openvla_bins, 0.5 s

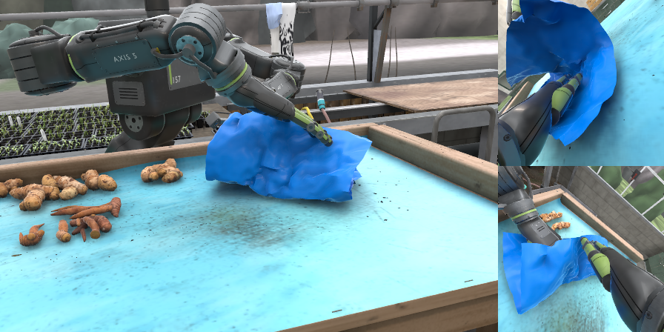R 27 -17 707, 2 92 38, 94 -15 32, 28, tips 56 104 74, 27 141 99, 5 154 102, -17 143 100, -40 123 85. L 45 64 841, 11 99 4, -20 -2 98, 32, tips 55 -102 78, 26 -143 97, 4 -155 101, -17 -145 98, -39 -123 85. Camera 1181, -5 -95 -31

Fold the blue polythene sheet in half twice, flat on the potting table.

140 129 146 130 103 172 76 128 128 128 128 128 128 128 128 128 128 128 128 128 128 128 128 128 128 128 128 128 82 128 128 128 128 128 128 128 128 128 128 128 128 128 128 128
